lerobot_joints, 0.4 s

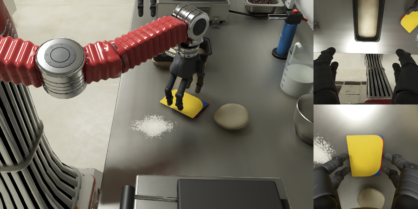R joints 81 8 -71 50 -110 95 163, 657 -85 36, 0 0 -100, 57 82 0, 79, tips 18 -47 147, 18 47 147, -18 47 147, -18 -47 147. L joints 95 29 -69 87 -89 112 -32, 543 147 220, 0 0 -100, 0 -100 0, 126, tips 18 74 147, 18 -74 147, -18 -74 147, -18 74 147. Torso joints 447. Camera 592 -804 637, -2 75 -67, 100 2 0
{"right_j1.pos": 81.4, "right_j2.pos": 8.5, "right_j3.pos": -71.3, "right_j4.pos": 50.0, "right_j5.pos": -109.9, "right_j6.pos": 95.3, "right_j7.pos": 163.5, "right_grip.pos": 62, "right_thumb_x.pos": 18.3, "right_thumb_y.pos": -47.4, "right_thumb_z.pos": 146.7, "right_index_x.pos": 18.4, "right_index_y.pos": 47.2, "right_index_z.pos": 146.6, "right_middle_x.pos": -18.4, "right_middle_y.pos": 47.3, "right_middle_z.pos": 146.7, "right_ring_x.pos": -18.4, "right_ring_y.pos": -46.8, "right_ring_z.pos": 147.0, "left_j1.pos": 94.8, "left_j2.pos": 28.9, "left_j3.pos": -69.0, "left_j4.pos": 86.9, "left_j5.pos": -89.5, "left_j6.pos": 111.9, "left_j7.pos": -31.6, "left_grip.pos": 100, "left_thumb_x.pos": 18.4, "left_thumb_y.pos": 74.0, "left_thumb_z.pos": 146.6, "left_index_x.pos": 18.4, "left_index_y.pos": -74.1, "left_index_z.pos": 146.5, "left_middle_x.pos": -18.4, "left_middle_y.pos": -74.1, "left_middle_z.pos": 146.5, "left_ring_x.pos": -18.4, "left_ring_y.pos": 74.1, "left_ring_z.pos": 146.5, "t1.pos": 446.8}

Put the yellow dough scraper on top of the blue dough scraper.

{"right_j1.pos": 85.2, "right_j2.pos": 14.0, "right_j3.pos": -69.1, "right_j4.pos": 58.0, "right_j5.pos": -106.9, "right_j6.pos": 101.9, "right_j7.pos": 165.7, "right_grip.pos": 76, "right_thumb_x.pos": 18.3, "right_thumb_y.pos": -55.8, "right_thumb_z.pos": 146.7, "right_index_x.pos": 18.4, "right_index_y.pos": 56.0, "right_index_z.pos": 146.5, "right_middle_x.pos": -18.4, "right_middle_y.pos": 55.8, "right_middle_z.pos": 146.6, "right_ring_x.pos": -18.4, "right_ring_y.pos": -55.4, "right_ring_z.pos": 147.0, "left_j1.pos": 94.8, "left_j2.pos": 28.9, "left_j3.pos": -69.0, "left_j4.pos": 86.9, "left_j5.pos": -89.5, "left_j6.pos": 111.9, "left_j7.pos": -31.6, "left_grip.pos": 100, "left_thumb_x.pos": 18.4, "left_thumb_y.pos": 74.0, "left_thumb_z.pos": 146.6, "left_index_x.pos": 18.4, "left_index_y.pos": -74.1, "left_index_z.pos": 146.5, "left_middle_x.pos": -18.4, "left_middle_y.pos": -74.1, "left_middle_z.pos": 146.5, "left_ring_x.pos": -18.4, "left_ring_y.pos": 74.1, "left_ring_z.pos": 146.5, "t1.pos": 446.9}
